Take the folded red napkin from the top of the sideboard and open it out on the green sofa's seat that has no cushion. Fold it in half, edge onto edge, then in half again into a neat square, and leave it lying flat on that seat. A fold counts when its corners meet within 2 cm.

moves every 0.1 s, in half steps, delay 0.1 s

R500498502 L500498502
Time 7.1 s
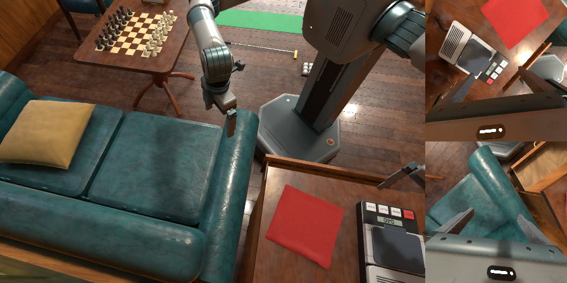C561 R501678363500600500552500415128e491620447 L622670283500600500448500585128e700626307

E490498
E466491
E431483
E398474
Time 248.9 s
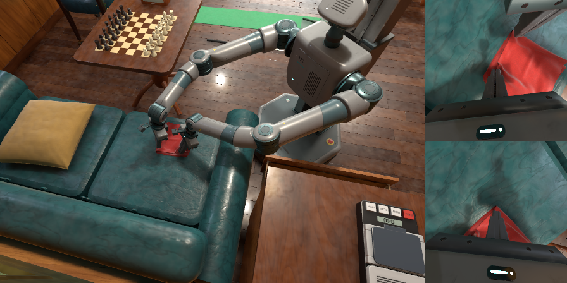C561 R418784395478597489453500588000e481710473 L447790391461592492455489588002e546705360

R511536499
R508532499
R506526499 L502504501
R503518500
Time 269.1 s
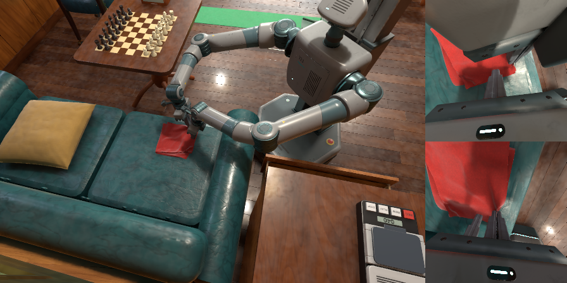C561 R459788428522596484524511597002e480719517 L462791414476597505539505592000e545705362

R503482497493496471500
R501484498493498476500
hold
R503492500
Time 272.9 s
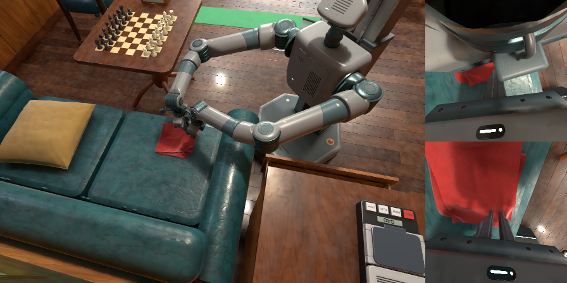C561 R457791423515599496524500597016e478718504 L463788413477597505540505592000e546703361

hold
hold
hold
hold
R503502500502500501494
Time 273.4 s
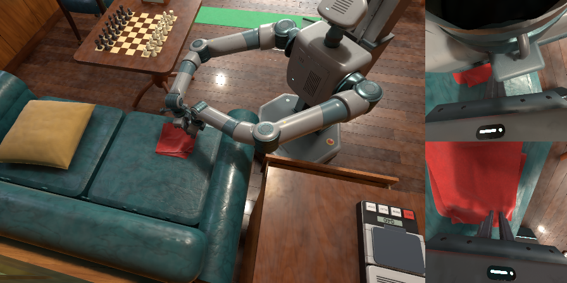C561 R457791423515599496524500597016e478718504 L463788413476597506540504592000e546703361

hold
hold
hold
R503502500500500500496
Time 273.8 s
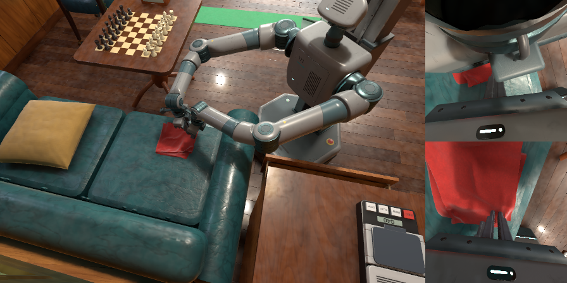C561 R457791423515599496524500597010e478718504 L463788413476597506540504592000e546704361

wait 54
R501498498
R501496498
R501490498
R503484500
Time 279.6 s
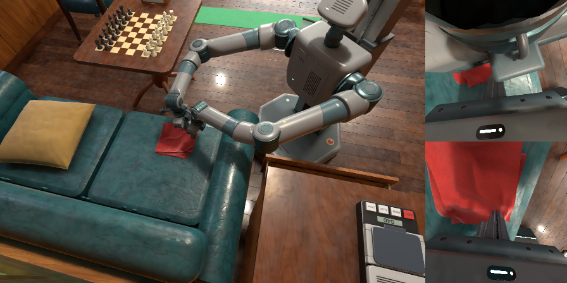C561 R457791423515599496524500597002e478718504 L463788413476597506540504592000e546703361

R503480500499500494500
R503480500496500486500
R500480500493500474500
R500482500492500465495
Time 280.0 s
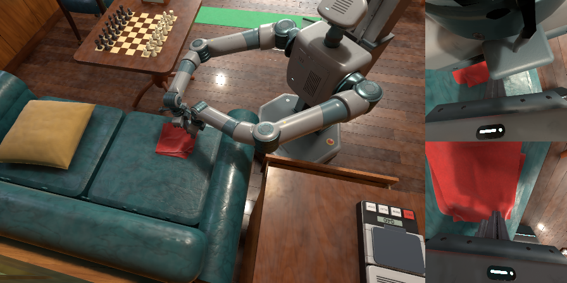C561 R457788423524597494524500597002e478717504 L463788413477597506540504592000e546703361

R501480498491500464500
R503482500491500470500
hold
R503492500
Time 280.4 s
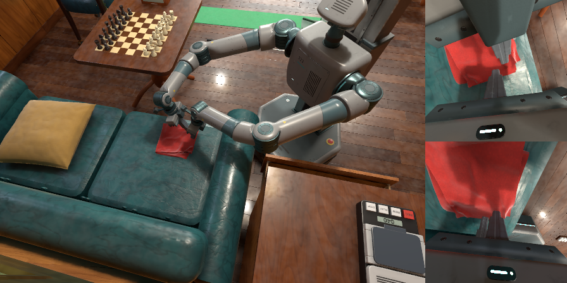C561 R457786423538592490524500597000e478719500 L463788413477597505540504592000e546703361

hold
hold
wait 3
R503494503502500507510 L497490485501496498500
R505492504504500514515 L491484467501490496500e497492503
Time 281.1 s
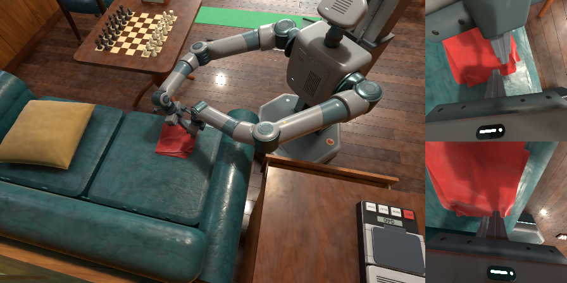C561 R457786423538592490524500597012e478719500 L462788412477597505539504592000e546703361

R508490506507500524500 L480476437500484490500
R509490508507500529505 L472472412500480487500
R506494508507500532500 L465474391500480484500
R504498508507500529500 L463480381500482484500
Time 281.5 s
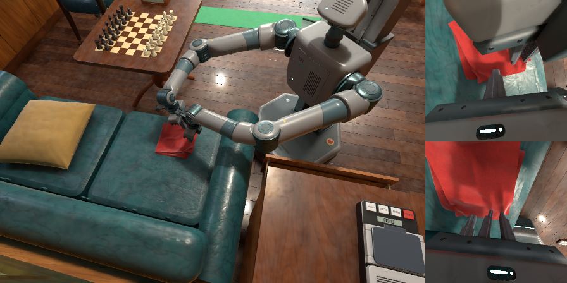C561 R458785424525597494524500597020e478716505 L458784401482598504531502595000e546702361

R502502507507500524500 L468486394499484486500
R501502506505500519500 L476490416499488489500
R503504503503500518500 L486494447
R504506501502500520503
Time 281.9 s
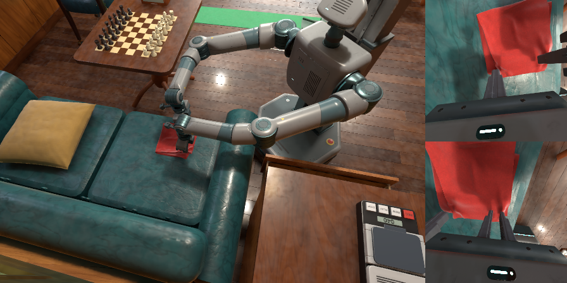C561 R458785425512599497524500597021e478715507 L453783386490599503524499597000e544704367

R510512498502500525500
R513514497505502532500
R513518497505502532500e500498503
R510518498503500528500
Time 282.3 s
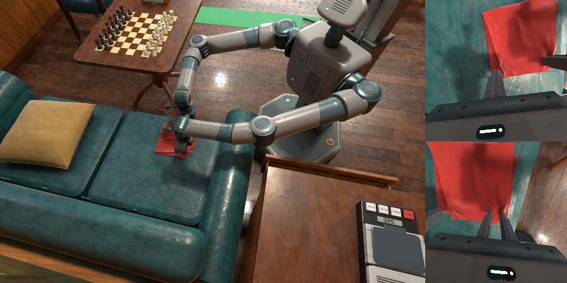C561 R460788424496600499524502597023e478715509 L453783385490599503524500597000e543704368

R507518498
R506516499
R503514500
R503510500500500500497
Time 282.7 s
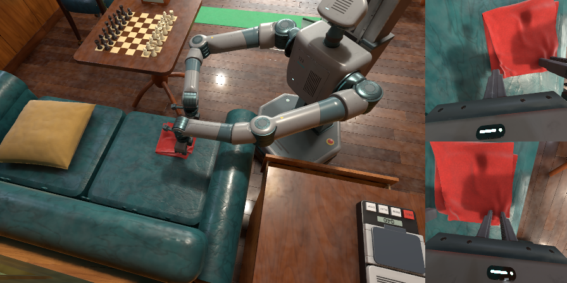C561 R460791424491600499524503597023e478715509 L453783385490599502524500597000e543704368

R501506498500500500496
hold
R501502498500500500503
hold
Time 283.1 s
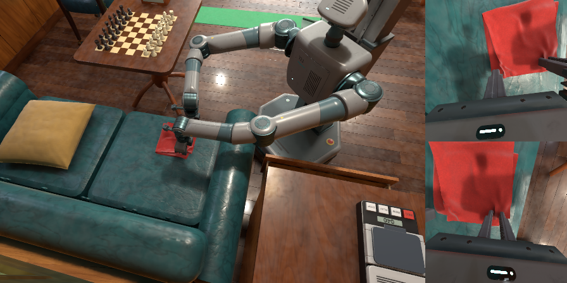C561 R460791424491600499524503597022e478716509 L453783385490599502524500597000e543704368

R502502501
hold
R502502501
hold
hold
R502502501500500500495
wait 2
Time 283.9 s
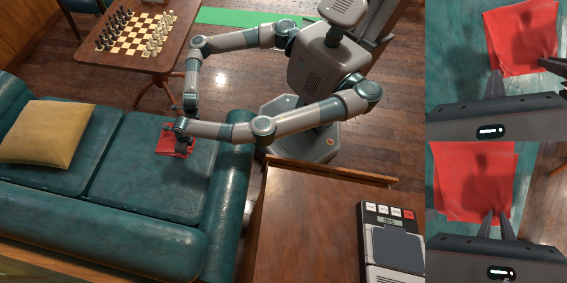C561 R460791424491600499524503597017e478716509 L453783385490599502524500597000e543704368

hold
R503502500500500500493
hold
hold
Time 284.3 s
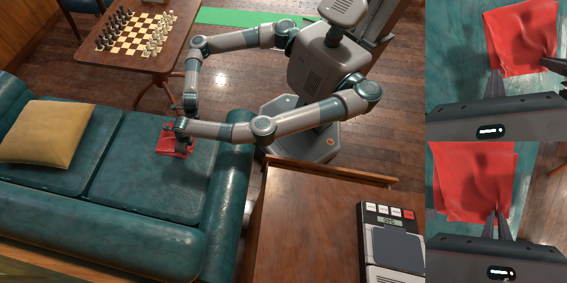C561 R460791424491600499524503597011e478716509 L453783385490599502524500597000e543704368

hold
R503502500500500500496
hold
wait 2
R500502500499500502495
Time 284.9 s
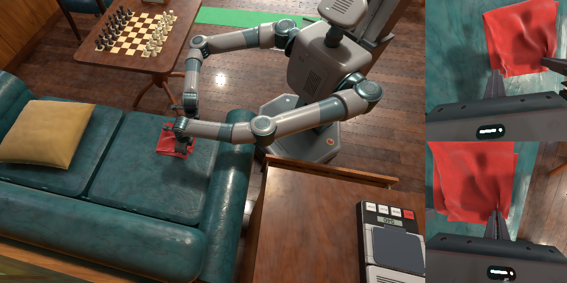C561 R460791424491600499524503597004e478716509 L453783385490599502524500597000e543704368

hold
hold
hold
hold
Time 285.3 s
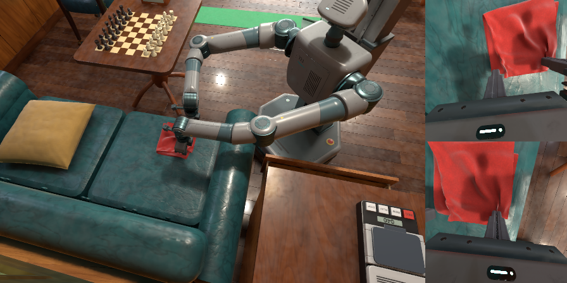C561 R460791424490600498524504597002e478716509 L453783385490599502524500597000e543704368

hold
R502500501
R503494500
R503486500
R503476500
R500474500
R500480500
hold
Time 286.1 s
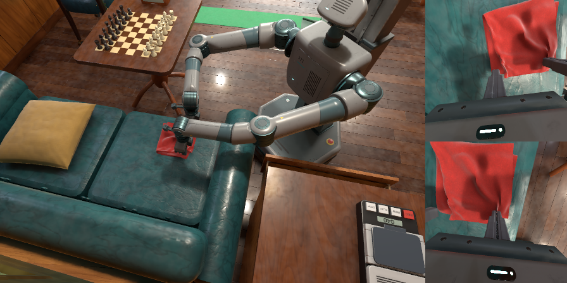C561 R460788424490599498524504597002e478714509 L453783385490599502524500597000e543704368

hold
R503496500
hold
R503496500501500498500
R500496500499500492500 L504498501
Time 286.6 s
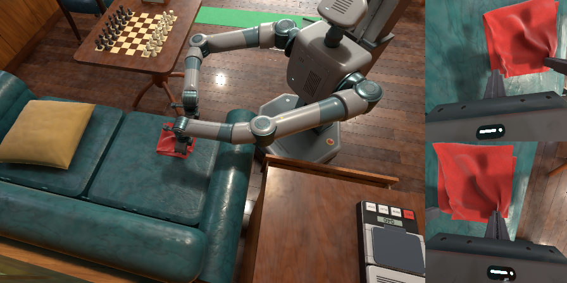C561 R460788424490600498524504597002e478714509 L453783385490599502524500597000e543704368

R500494500498500483500 L505498504499502502500
R497492500496500471500 L506498508500504503500
R497490500493500461500 L505498512501504506500
R497490500494500454500 L509500518501506506500
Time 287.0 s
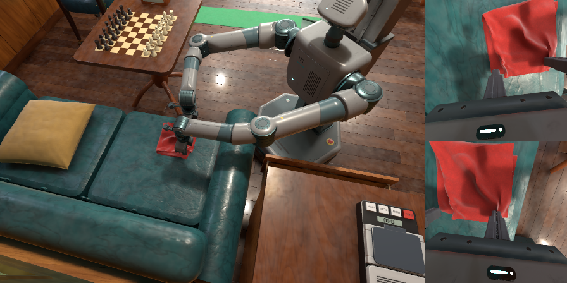C561 R460787424500600497524502597002e478715509 L453783386489599502525501597000e544704366

R498488499491500451500 L511500527502506507500
R500490500491500451500 L520502548501510508500e508494475
R500490500488500451500 L528502567501512511500e509492471
R503492500490500456500 L535504586501516511500e510492475
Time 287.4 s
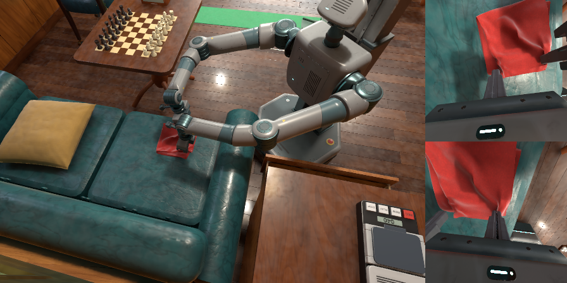C561 R459786424527596493524500597002e478717505 L455783390485599503528501596000e546702361

R503494500489500463500 L537506590501516511500e504496485
R503496500493500474500 L534508590501514511500e500500497
L531510588501512508500e499502507
L526512573499510507500
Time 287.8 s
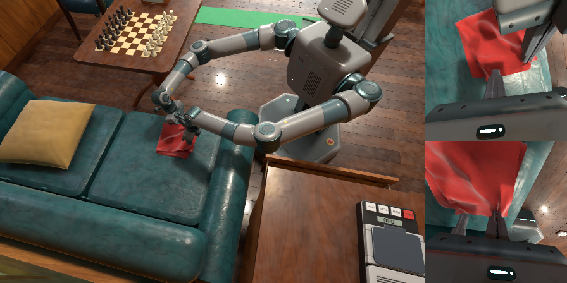C561 R459785424546588488524500597002e479719501 L460785404479598504536504593000e546701359

L520510558
L514510537500504503500
L508512519
L502516507
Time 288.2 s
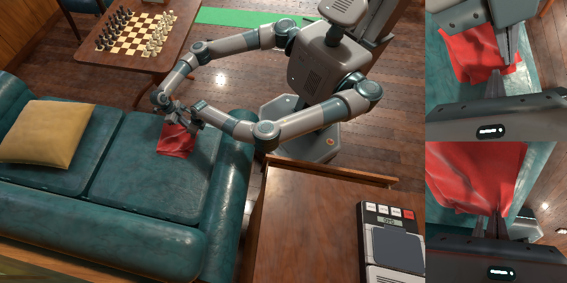C561 R459785424547588488524500597002e479719501 L463787414476597505539505592000e546702361

L502522501
L500522500
L501518498
L501510498
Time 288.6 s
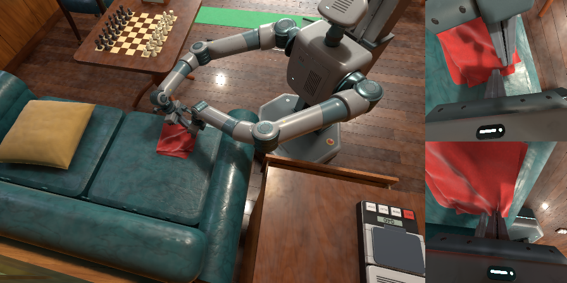C561 R459785424547588488524500597002e479719501 L463791414477597505539505592000e546704362

hold
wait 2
R507496498
R511496496
R518494494
